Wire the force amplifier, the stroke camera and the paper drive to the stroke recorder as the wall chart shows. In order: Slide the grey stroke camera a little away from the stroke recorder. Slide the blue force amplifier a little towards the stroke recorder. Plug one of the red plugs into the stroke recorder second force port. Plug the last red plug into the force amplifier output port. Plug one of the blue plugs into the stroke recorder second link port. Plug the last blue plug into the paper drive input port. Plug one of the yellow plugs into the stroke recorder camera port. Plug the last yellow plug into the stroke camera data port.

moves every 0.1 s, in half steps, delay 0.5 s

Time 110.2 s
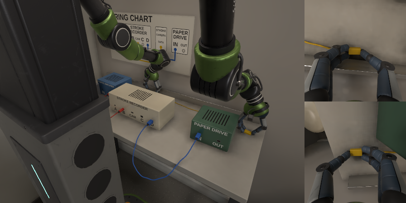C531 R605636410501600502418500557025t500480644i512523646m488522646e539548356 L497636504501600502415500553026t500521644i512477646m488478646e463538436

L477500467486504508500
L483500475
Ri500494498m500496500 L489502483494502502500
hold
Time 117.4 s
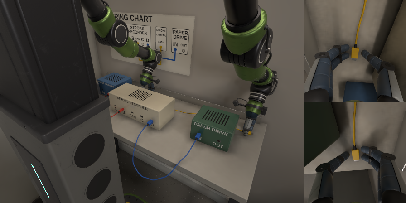C531 R603636410500600499558501581027t500477645i512521646m488522647e561533374 L490636490500600500444500417028t500523646i512478646m488478647e459536442

Ri500496500 Lt500495500i500505500m500505500
Rt500505500m500495500 Lt500495500m500505500
Rt500505500i500496500m500496500 Lt500495500i500505500m500505500
Ri500496500m500496500 L499502498t500495500i500505500m500505500
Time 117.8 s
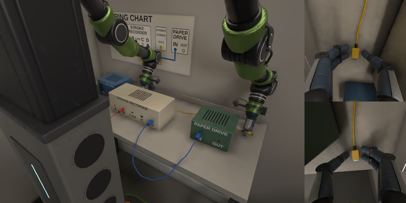C531 R603637410500600499558501581027t500477645i512521646m488521646e562533375 L490636490500600500444500417028t500523646i512478646m488478647e460535443

Rt500505500i500496500m500496500 Lt500495500i500505500m500505500
Rt500500501i500496500m500495500 Lt500499500i500501500m500501500
Rt500504498i500498499m500497499 Lt500490496i500507497m500507497
Rt500514494i500491496m500491496 Lt500481491i500514494m500514494
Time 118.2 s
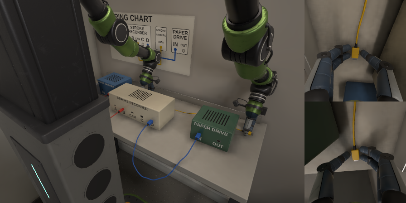C531 R603637410500600499558501581021t500480645i512518646m488518646e562532375 L490636490500600500444500417021t500520646i512482646m488482647e460535443

Rt500523489i500484493m500484493 Lt500475486i500519491m500519491
Rt500524488i500482492m500482492 Lt500476488
hold
Rt500522489
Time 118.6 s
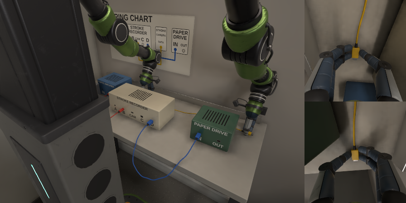C531 R603636410500600499558501581015t500483646i512515647m488515647e562532375 L490636491500600499444500417016t500517646i512485647m488485647e460535443

Lt500478489m500519492
Ri500482492
hold
hold
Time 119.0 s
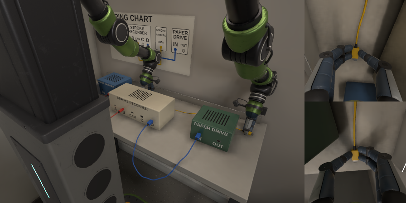C531 R604637410500600499558501581012t500485644i512514646m488514646e562532375 L490637491500600500444500417012t500515644i512486646m488486646e460535443

R498480497505494496500 L499478498502500499500
R495458497509486495500 L500454503505502496500
R493436498515478490500 L504438512515506490500
R489426499520474484500 L508432519526512485500
R487424503522470480500 L505432519534518481500
R484426505523470477500 L500428513536524482500
